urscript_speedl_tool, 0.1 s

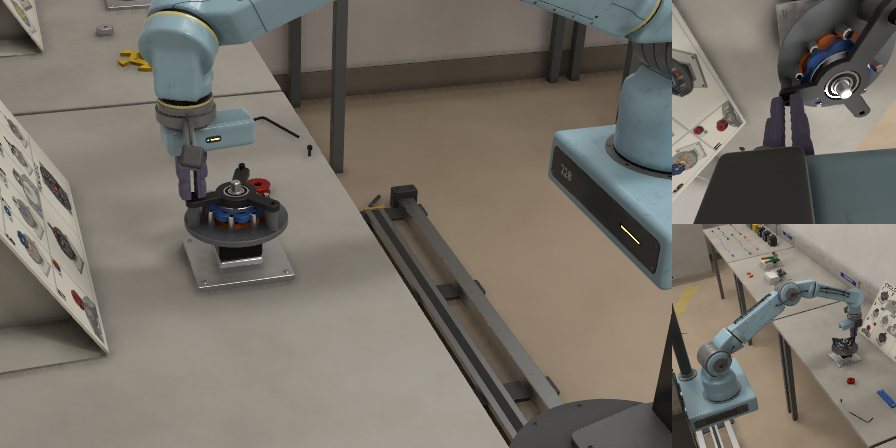R -159 626 1180, 0 100 0, 92 0 39, 7. Base. Camera 743, 1 49 87, 100 -2 0

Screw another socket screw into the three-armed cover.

speedl(in_tool([0.006, -0.001, 0.000, -0.01, 0.00, 1.45]), a=5)
rq_move(239)
set_base([0.000, 0.000, 0.00])
